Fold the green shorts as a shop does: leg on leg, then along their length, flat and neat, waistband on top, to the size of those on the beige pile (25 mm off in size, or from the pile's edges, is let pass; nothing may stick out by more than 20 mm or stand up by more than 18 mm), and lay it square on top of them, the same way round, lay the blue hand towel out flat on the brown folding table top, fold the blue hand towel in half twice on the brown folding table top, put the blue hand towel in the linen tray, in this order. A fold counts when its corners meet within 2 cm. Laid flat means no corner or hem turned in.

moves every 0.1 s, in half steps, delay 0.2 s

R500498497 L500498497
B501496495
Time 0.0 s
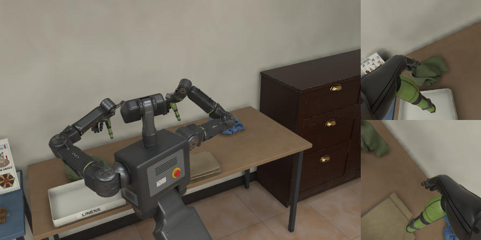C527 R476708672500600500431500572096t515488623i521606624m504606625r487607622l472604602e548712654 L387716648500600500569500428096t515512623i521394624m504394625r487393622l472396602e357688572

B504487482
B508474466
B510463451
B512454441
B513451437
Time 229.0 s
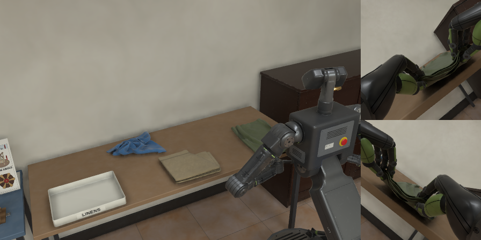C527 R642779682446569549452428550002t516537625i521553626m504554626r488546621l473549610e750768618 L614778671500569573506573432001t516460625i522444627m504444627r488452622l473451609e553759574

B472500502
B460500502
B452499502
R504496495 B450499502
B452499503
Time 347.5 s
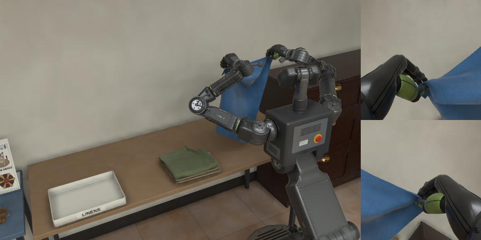C527 R621650725464567565467426558000t518547623i521562624m506551627r488550622l472552609e702676715 L559649697475567570522574437003t516469623i522451625m504452626r487453622l472451609e514679636

hold
hold
hold
hold
hold
hold
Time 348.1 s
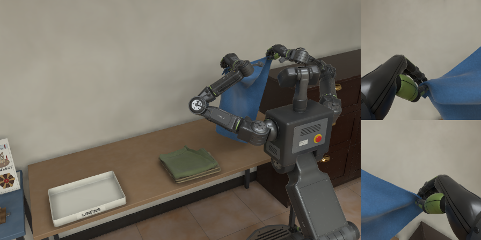C527 R621650725464567565467426558000t518547623i521562624m506551627r488550622l472552609e702676715 L559649697475567570522574437003t516469623i522451625m504452626r487453622l472451609e514679636

hold
hold
hold
hold
hold
hold
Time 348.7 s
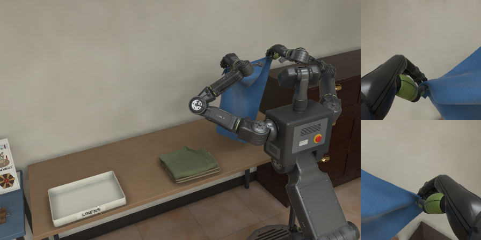C527 R621650725464567565467426558000t518547623i521562624m506551627r488550622l472552609e702676715 L559649697475567570522574437003t516469623i522451625m504452626r487453622l472451609e514679636

hold
hold
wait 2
B497500500
B489499501
B476498501
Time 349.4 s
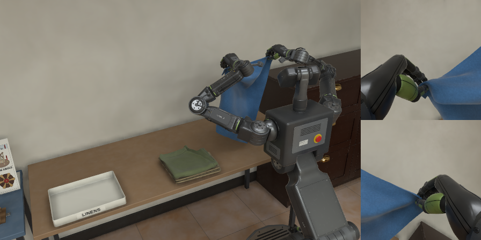C527 R621650725464567565467426558000t518547623i521562624m506551627r488550622l472552609e702676715 L559649697475567570522574437003t516469623i522451625m504452626r487453622l472451609e514679636

B463497502
B452496502
B445495503
B441495503
B439495503
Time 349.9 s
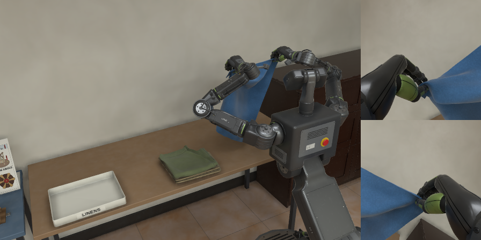C527 R627650712463567565467426558000t518547623i521562624m506551627r488550622l472552609e709675702 L565650683475567570523574437003t516469623i522451625m504452626r487453622l472451609e521678622

B442495503
B447495503
B455496502
B466497502
B478498501
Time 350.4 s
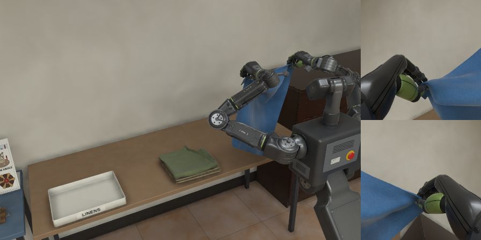C527 R641650683463567564466426557000t518547623i521562624m506551627r488550622l472552609e723676675 L580649653474567570523575438003t516469623i522451625m504452626r487453622l472451609e536679593

hold
hold
hold
hold
hold
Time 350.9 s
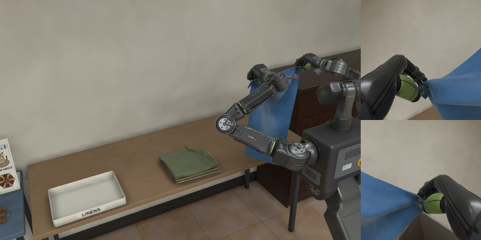C527 R646650674462567564466425557000t518547623i521562624m506551627r488550622l472552609e727676666 L584649644474567570524575438003t516469623i522451625m504452626r487453622l472451609e541679584

hold
hold
hold
hold
hold
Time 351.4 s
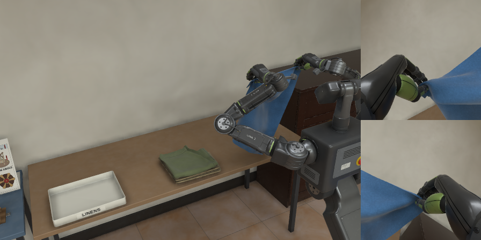C527 R646650674462567564466425557000t518547623i521562624m506551627r488550622l472552609e727675666 L584649644474567570523575438003t516469623i522451625m504452626r487453622l472451609e541679584

hold
hold
hold
hold
hold
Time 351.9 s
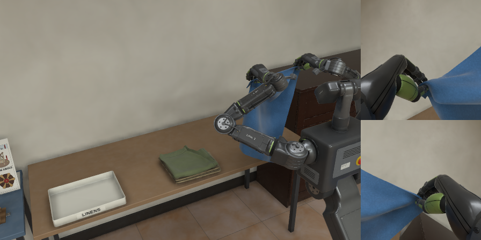C527 R645650674462567564466426557000t518547623i521562624m506551627r488550622l472552609e727676666 L584649645474567570524574438003t516469623i522451625m504452626r487453622l472451609e541679584

hold
R507504498497502497500 L504512495496500499500e496496489
R514512496493502497500 L505528494493498497500e492492478
R518518494489504494500 L506540492488498496500e490488471
R519526492485506493500e513492493 L509550492485498493500e491486470
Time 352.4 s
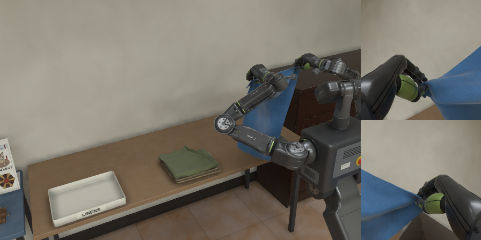C527 R646651674463568564465426558000t518547623i521562624m506551627r488550622l472552609e727676666 L584651645474568569524573436003t516469623i522451625m504452626r487453622l472451609e540679583

R518532494484506492500e522486489 L508562493482496493500e493492474
R515538497482506490500e523486488 L507570495481496492500e494498479
R511542499482506490500e520488488 L503570497481498492500e492502481
R507546498482504490500e519490490 L498570499481498492500
R501556498482502490500e518498491 L497574500482500493500
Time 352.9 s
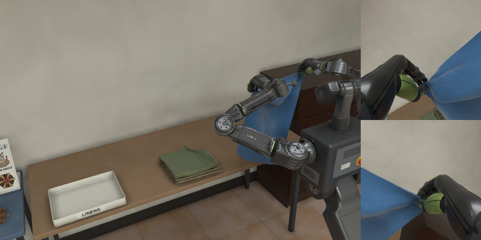C527 R651659673471578555464438569000t518547623i521562624m506551627r488550622l472552609e732674664 L586667643477578558530562428004t516470623i522451625m504452626r487453622l472451609e538676576

R500564500482502490500 L500576503482500493500
R500570503484500492500 L500574503482500493500
R497574503484500492500 L499572504482500493500
R497574503484500492500 L497572503482500493500e491528498
R496572502484500492500 L496570502482500493500
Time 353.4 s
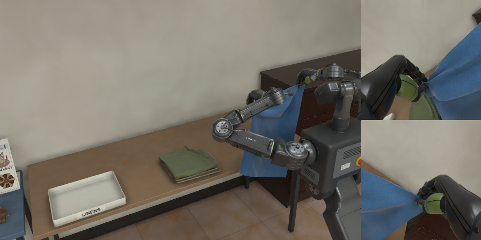C527 R651674673479588543461452579000t518547623i521562624m506551627r488550622l472552609e736676664 L586686643481587545534549419004t516470624i521451625m504452626r487453622l472451609e536683575

R496570505487500494500 L495566503487500494500
R496566512491500495500 L492566509491500495500
R492564522494500495500e506530505 L491566521493500497500
R488562534494500498500 L489566530494500498500
R486560543496500499500 L487562536494500498500
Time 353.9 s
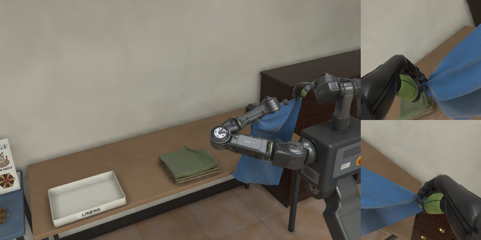C527 R650697675485594530458467585000t518547623i521562624m506551627r488550622l472552609e736685666 L584708645487594531536533413004t516470624i521452625m504453626r487453622l472451609e534692575

R482558547496500499500 L485562537494500498500
R482558547495500496500 L484562539496500499500
R483558543495500496500 L484560539496500499500
R480560540 L485556537497500497500
R476564539497500500500 L487552536497500497500
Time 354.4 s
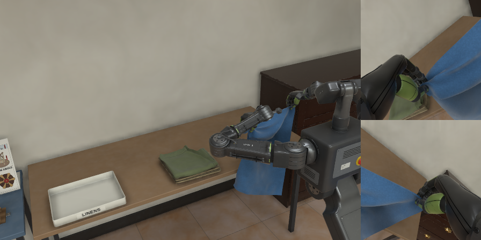C527 R646714687488596524457473586000t518547623i521562624m506551627r488550622l472552609e736694668 L581726655489596525537527411004t516471624i521452625m504453626r487453622l472451609e534702576

R477562541497500500500 L484550536
R480558543498500499500 L483548537498500499500
R482556545498500499500 L482550535496500499500
R482556542497500500500 L482550535
R481554539497500500500 L484548533498500499500
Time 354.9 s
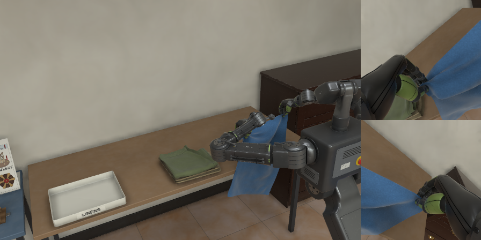C527 R640732699490597521457476587000t518547623i521562624m506551627r488550622l472552609e732703670 L576741666491597522537524410003t516471624i521452625m504453626r487453622l472451609e535710579

R481554539498502499500 L485550531498500499500
R481556539498500499500 L486548530498500499500e510516513
R484556539498500499500 L487546526497500497500
R488552534497500500500 L487540523
R487548528496500499500 L488538521497500500500
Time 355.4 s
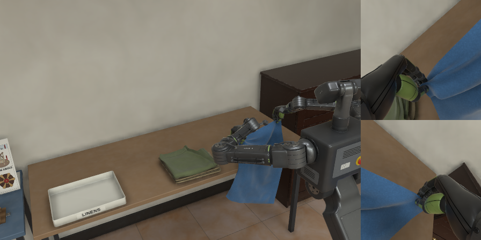C527 R634748710491598518456480588000t518547623i521562624m506551627r488550622l472552609e727711671 L572756675492598519537520409003t516471624i521452625m504453625r487453622l472451609e537716582

R488536521 L493528518497500500500
R492526516 L497520513
R498514509 L498508506
hold
hold
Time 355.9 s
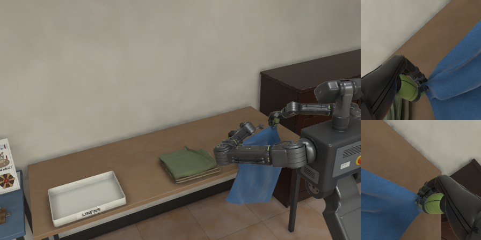C527 R631760718492598515456483588000t518547623i521562624m506551627r488550622l472552609e722716671 L569766681493598516537518409003t516471624i521452625m504453625r487453622l472451609e540720585

hold
hold
hold
hold
hold
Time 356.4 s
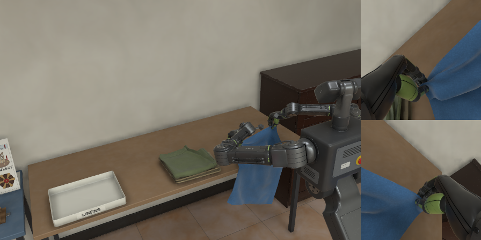C527 R631761718492598516456482588000t518547623i521562624m506551627r488550622l472552609e721717671 L569766681493598516537518409003t516471624i521452625m504453625r487453622l472451609e540720585

hold
hold
hold
hold
hold
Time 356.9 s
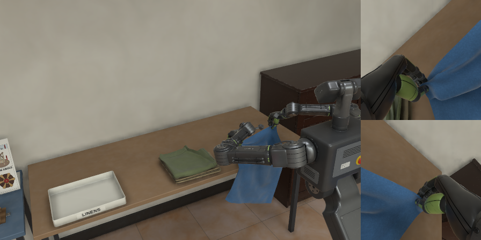C527 R631761719492598516456482588000t518547623i521562624m506551627r488550622l472552609e721717671 L569766681493598516537518409003t516471624i521452625m504453625r487453622l472451609e540720585

hold
hold
hold
hold
hold
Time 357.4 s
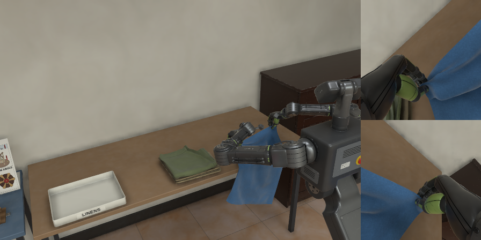C527 R631761719492598516456482588000t518547623i521562624m506551627r488550622l472552609e721717671 L569766681493598516537518409003t516471624i521452625m504453625r487453622l472451609e540720585

hold
hold
hold
hold
hold
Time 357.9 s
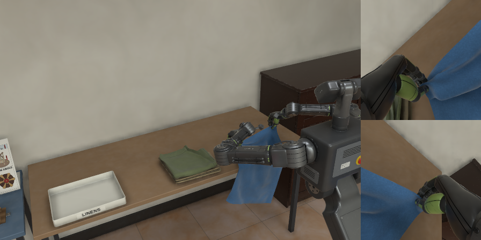C527 R631761719492598516456482588000t518547623i521562624m506551627r488550622l472552609e721717671 L569766681493598516537518409003t516471624i521452625m504453625r487453622l472451609e540720585

hold
hold
hold
hold
hold
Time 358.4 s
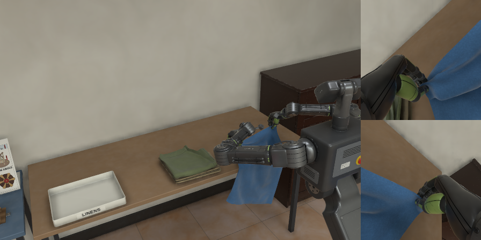C527 R631761719492598516456482588000t518547623i521562624m506551627r488550622l472552609e721717671 L569766681493598516537518409003t516471624i521452625m504453625r487453622l472451609e540720585

hold
hold
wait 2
B505500500
B512500500
R499500502 B521500500
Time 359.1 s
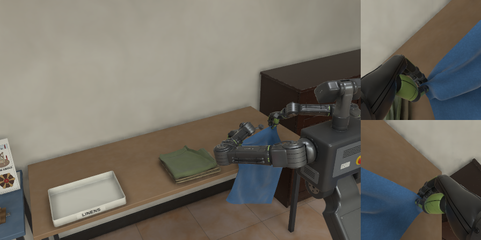C527 R631761719492598516456482588000t518547623i521562624m506551627r488550622l472552609e721717671 L569766681493598516537518409003t516471624i521452625m504453625r487453622l472451609e540720585

R497502503498500499500 L499502504498500499500 B529501500
B536501500
B542500500
B547500500
B551501500
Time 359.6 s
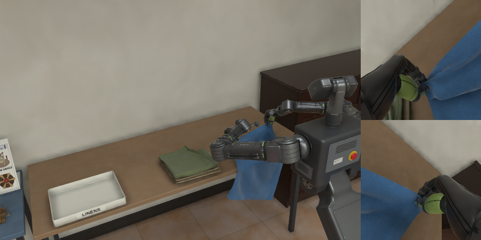C527 R626761730492598516456483588000t518547623i521562624m506551627r488550622l472552609e716717682 L563766692493598516537517409003t516471624i521452625m504453625r487453622l472451609e535720597

B554501500
B555501500
B555501500
B555501500
B552500500
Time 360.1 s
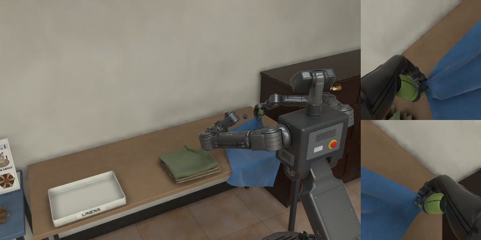C527 R614761755492599515456483588000t518547623i521562624m506551627r488550622l472552609e704717708 L552766718493599516537517409003t516471624i521452625m504453625r487453622l472451609e523720622

B550500500
B545501500
B539501500
B533500500
B526500501
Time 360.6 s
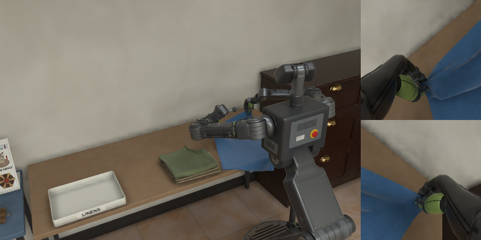C527 R602761781492599515456483588000t518547623i521562624m506551627r488550622l472552609e693716733 L540766744493598516537517409003t516471624i521452625m504453625r487453622l472451609e511720648

B517500501
B509500500
hold
hold
hold
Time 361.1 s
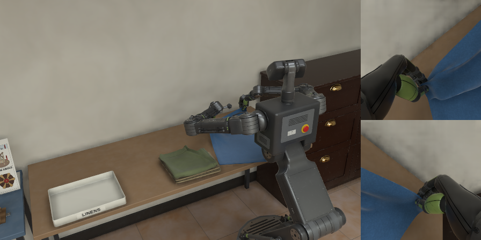C527 R597761792492599515456483588000t518547623i521562624m506551627r488550622l472552609e688716745 L535766755493599516537517409003t516471624i521452625m504453625r487453622l472451609e506720659

hold
hold
L500498500
hold
hold
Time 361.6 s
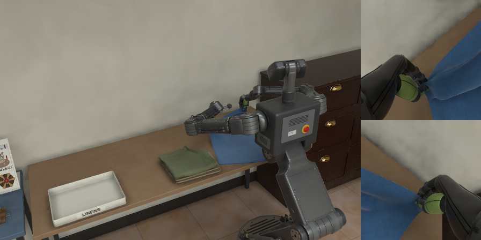C527 R597761792492598515456483588000t518547623i521562624m506551627r488550622l472552609e687716745 L535766755493598516537517409003t516471624i521452625m504453625r487453622l472451609e506720659

hold
L501498498
R499502502500502500500 L500504503498502499500
R497508503500504500500 L499512507496502499500
R497516507498504499500 L497522510493504497500
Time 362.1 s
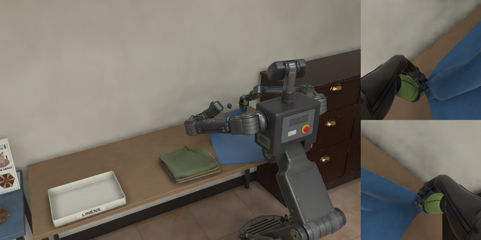C527 R597761792492598515456483588000t518547623i521562624m506551627r488550622l472552609e687716745 L535766755493598516537517409003t516471624i521452625m504453625r487453622l472451609e506720659

R496522512497506497500 L497528513491506495500
R496526515496508499500 L498532519490506497500
R497528516497508500500 L498534522488506496500
R498526519498510499500 L498536522487506494500
R496524520498510499500 L496534520487506494500
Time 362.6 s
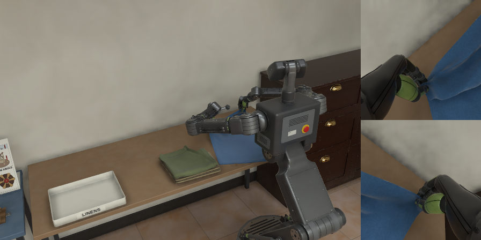C527 R596766795494599514460485591000t518547623i521562624m506551627r488550622l472552609e683719745 L534773758496600509534510406003t517471624i521452625m504453625r487453622l472451609e508721662

R495524519496510499500 L497530516485506496500t502469487
R495522519496512499500 L499528514484506495500
R497518516498510499500 L497522513485504496500
R498512512498506499500 L497516510490502497500
R501504506500504500500
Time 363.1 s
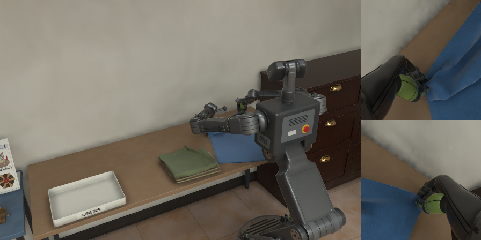C527 R594774801496599511469489595000t518547623i521562624m506551627r488550622l472552609e677722744 L533782763502600495528495404003t517471624i521452625m504453625r487453622l472451609e514723670

hold
R501498498 L500500497
hold
hold
hold
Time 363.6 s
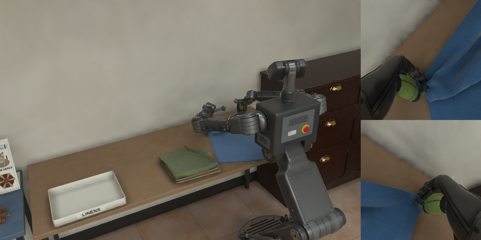C527 R594776802497599510473489596000t518547623i521562624m506551627r488550622l472552609e674723744 L533784765504599490527490404003t517471624i521452625m504453625r487453622l472451609e516723672

hold
L498500506493500499500t502470488
L494502513488500498500t501476492i498510496m500502498r499495501l498495501
L495500519t499495498i500489501m499485500r499481502l497483502
L495500519t498512501i500474501m499471501r498472501l498473501
L496498515t498518501i501471500m500471500r500473500l501477500
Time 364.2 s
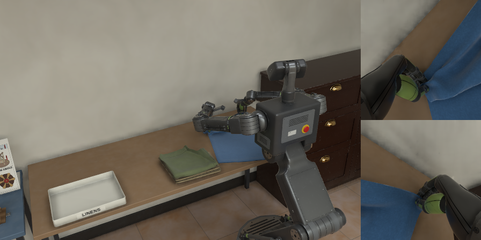C527 R594776802497599510473489596000t518547623i521562624m506551627r488550622l472552609e674723744 L532785766504599486527485405004t517471624i521452625m504453626r487452622l472450609e519723676

L497498513t499520501i500477499m501481499r502485498
L498498509t500509500i500490499m501490499r502493498l502492498
L499498504500500500500t500502500i500496499r501498499
Li500498500m500497500l501496499
Lt500498500i500498500
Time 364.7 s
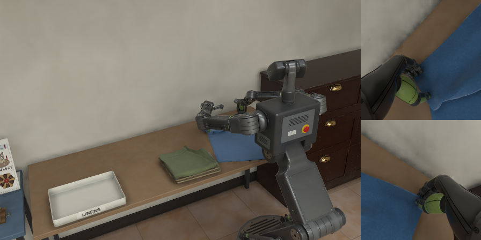C527 R594776803497599510473489596000t518547623i521562624m506551627r488550622l472552609e674723744 L531786770504599485527484405052t515487624i521421625m504421625r488421622l471422610e523723679

L501498498t500499500
hold
Lm499500500
Li500500501
Lt500496499i500501500r500504500l500504500
Lt500492499i500504500m500501500
Lt512513500i500504500m501502500
Lt511516502
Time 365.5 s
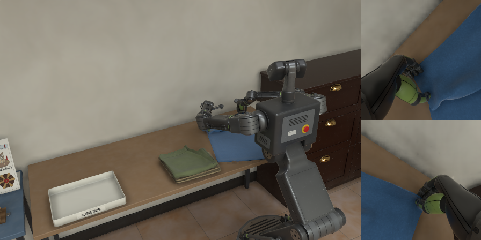C527 R594776803497599510473489596000t518547623i521562624m506551627r488550622l472552609e674723744 L531785771504599485527484405050t515484624i521420625m503419625r488422622l472420609e523723680

Lt511521500i500502500
Lt510522496
Lt510522494
Lt510519493
Lt510515492
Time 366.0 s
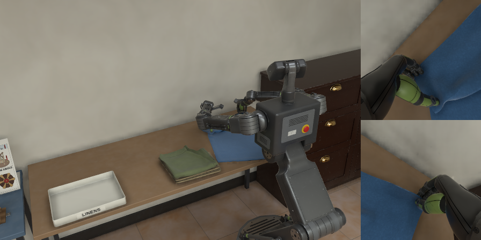C527 R594776803497599510473489596000t518547623i521562624m506551627r488550622l472552609e674723744 L531785771504599485527484405072t530509623i521424625m504421625r488424622l472422609e523723680

Lt513509493
Lt513505494
Lt513502494
Lt514502493
Lt512501495
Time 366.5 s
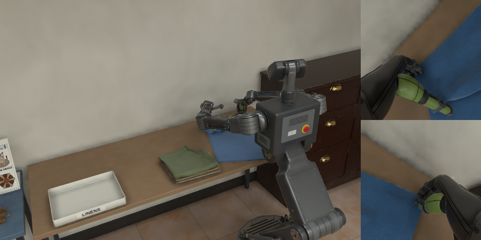C527 R594776803497599510473489596000t518547623i521562624m506551627r488550622l472552609e674723744 L531785771504599485527484405088t549525614i521424625m504421625r488424622l472422609e523723680

Lt507500497
Lt508501495
Lt511503492
Lt510500494
Lt510499494
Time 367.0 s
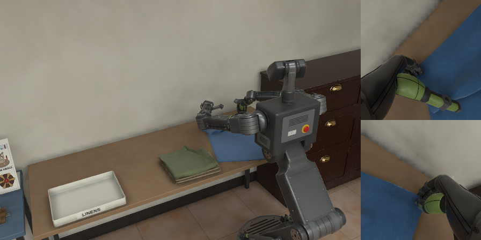C527 R594776803497599510473489596000t518547623i521562624m506551627r488550622l472552609e674723744 L531785771504599485527484405088t566526606i521424625m504421625r488424622l472422609e523723680

Lt511499492
Lt510493496
Lt511482499
Lt510479500
Lt509483498
